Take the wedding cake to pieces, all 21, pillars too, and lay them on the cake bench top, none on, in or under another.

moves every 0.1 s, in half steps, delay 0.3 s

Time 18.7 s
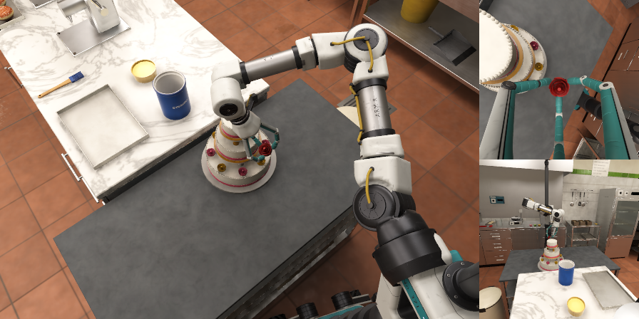C559 R517749410538592506560480422038t500475699i522513699m478513699e571659425

R534626455503500473500
R537626455503500473500
R537624455505500472500
R534618458505500474500
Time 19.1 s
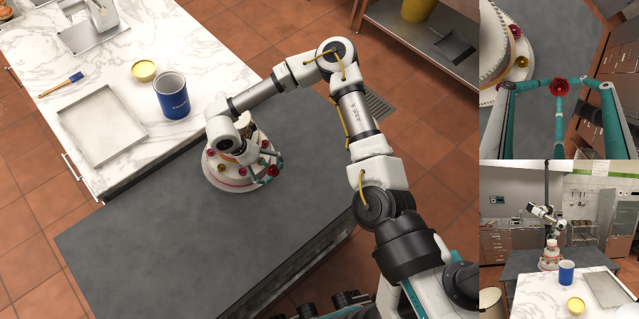C559 R523770402554584508556472422038t500475699i523513699m478513699e557670427

R523602470504500481500
R511584480
R497558489
R487538490
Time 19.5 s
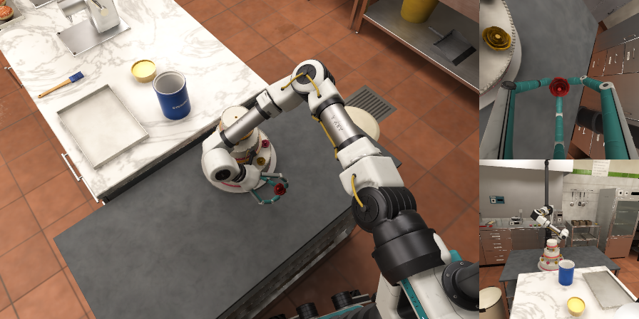C559 R529790395567574510550465421038t500475699i522513699m478513699e544689425

R487520493
R493508496
hold
hold
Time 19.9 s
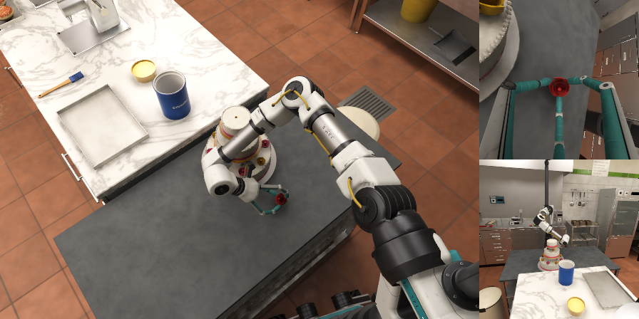C559 R530802393570570511548464421038t500475699i522514699m478513699e539699422

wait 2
R501496499t500502500i496498499m503497499
R501492499t500501500i499499500m501499500
R501490499t500499500i501500500m500501500
R503486497t500499500i501501500m499501500
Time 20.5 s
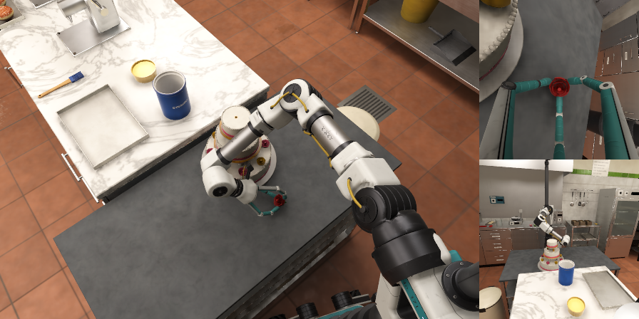C559 R529803393570571511549464421038t500475699i523514699m478513699e539701422

R501470499t500498500i502501500m498501500
R500448500499498501500t500498500i502502500m498501500
R493416507496496507500t500494500i505503500m495503500
R489392514493490513500t500489500i509505500m491505500
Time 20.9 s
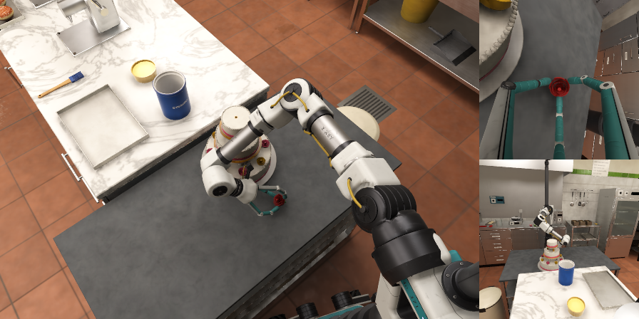C559 R528802393570571511549464421041t500474699i524514699m477514699e539700422

R485374524492488520500t500485500i513507500m487507500
R484370529491484521500t500483500i515508500m485508500e566398518
R481366532489484523500t500483500i515508500m485508500e573406513
R480366533489482523500t500484500i515508500m485509500
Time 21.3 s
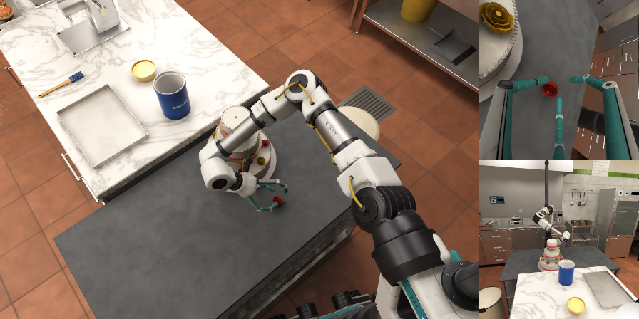C559 R527791394567573511552464423055t500466699i529518699m471517699e543692424

R478366537489484526500t500484500i515508500m485509500
R478366537489484526500t500484500i515509500m485509500
R480364539489484526500t500487500i511507500m488506500
R480364539488482524500
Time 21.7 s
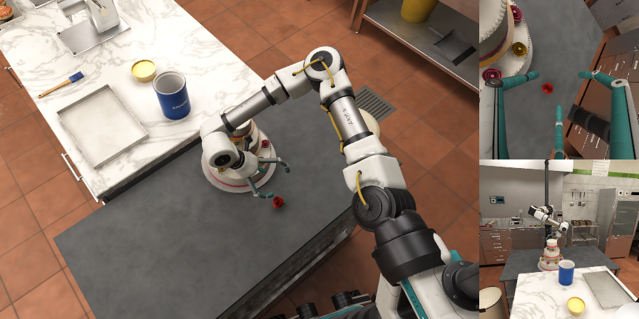C559 R522770400555583512564468430100t500443699i549528700m451528700e554675427

R477366542488482524500e570434484
R473372546489482526500e564430478
R462388561490480529500e557438477
R451412578487478532500e546468486
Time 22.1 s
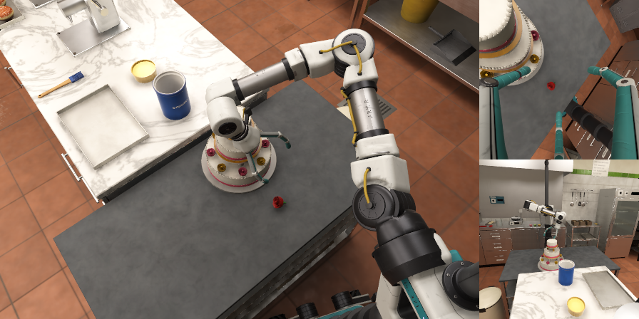C559 R517748407540591511575474439136t500425699i565537700m435537700e568662426

R441454595487478532500
R434492605487480532500
R432522607490480529500
R436536600491482527500
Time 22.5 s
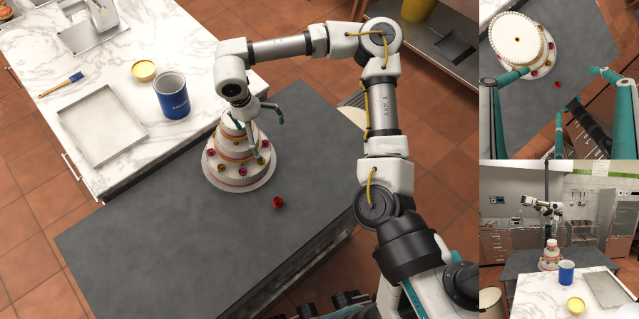C559 R510730417524597508585483450137t500425699i565538700m435537700e579651423

R450540576495486520500
R466536551498492514500
R481524523
R492510509500498506500
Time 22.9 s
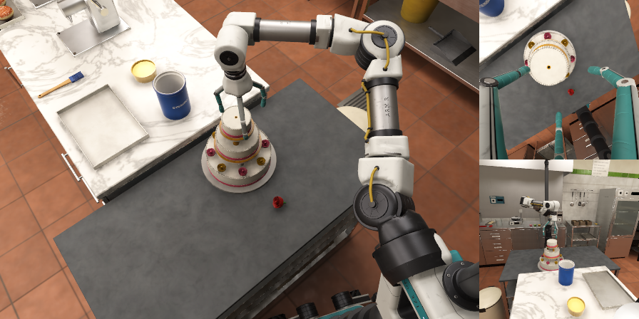C559 R497732434507600502592495461137t500425699i565538700m435537700e580656425

hold
hold
R501498496500500500500
R501498496
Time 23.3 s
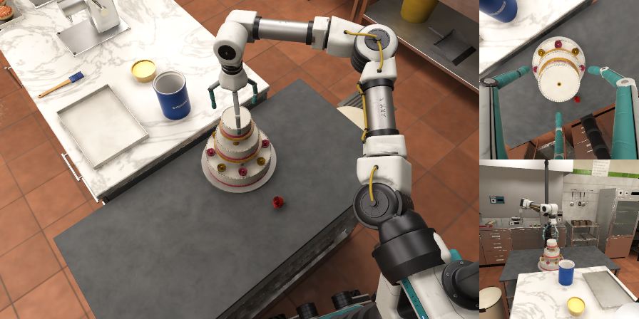C559 R492737441501600500594499465137t500425699i565538700m435537700e579660426

R501514496t500506500i496497500m505498500
R503540494t500511500i491495500m509495500
R503556494t500512500i490494500m510495500
R503552494t500512500i490494500m510494500
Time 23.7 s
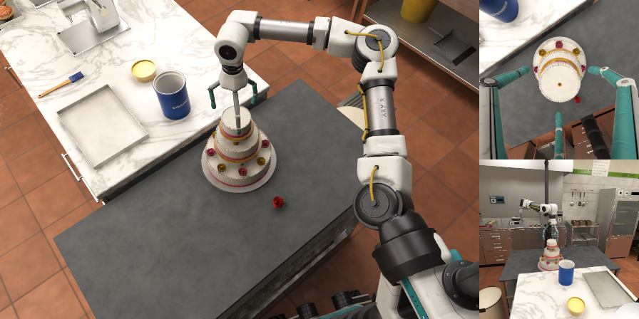C559 R491737441500600500594500465137t500425699i565538700m435537700e579660426

R501536496t500512500i490494500m510494500
R501520496t500512500i490494500m510494500
R501508496t500505500i491495500m509495500
Rt500501500i499499500m501500500
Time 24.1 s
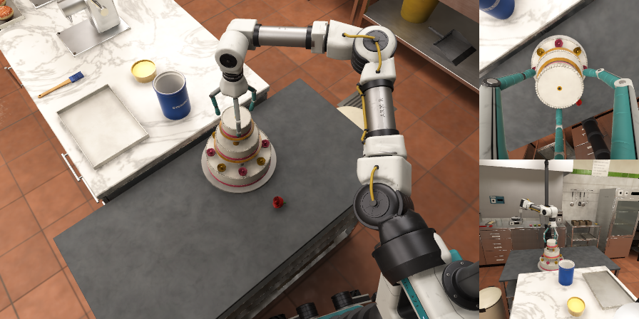C559 R492745441500600500594500465110t500439699i554531700m446531700e579661426

R503498497t500509499i489494499m510494499
R501490496t500517498i479488498m519489498e493512504
R501478496t500522497i472484496m526485496
R501466496t500521498
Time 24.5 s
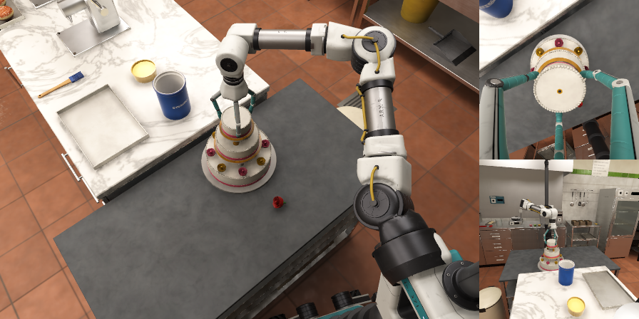C559 R492748440500600500594500465097t500446699i549528700m453527700e579661426

R503464497m526484496
R503474497
hold
hold
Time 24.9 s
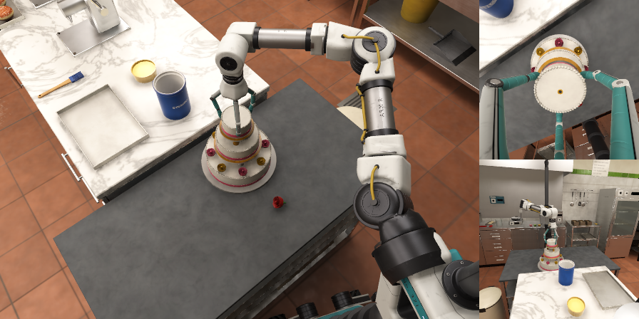C559 R492745440500600500594500465094t500449699i547528699m454527699e579662426

hold
R520482516
R541472538
R567470566
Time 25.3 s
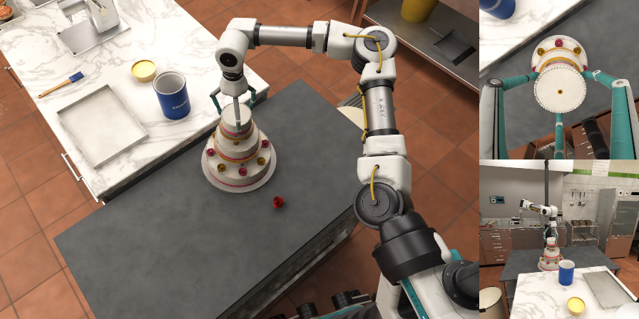C559 R492743440500600500594500465094t500449699i547528699m454527699e579661426

R583480584
R592498592
R592516595e542514499
R582544585e533528503
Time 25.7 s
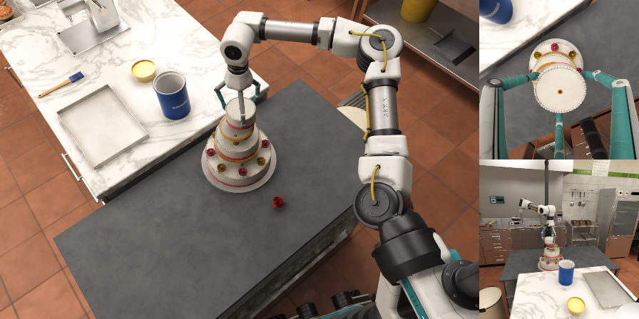C559 R497740446500600500594500465094t500449699i547528699m454527699e584660426

R570570574501500499500i474482496
R557598559
R548612548
R542620540
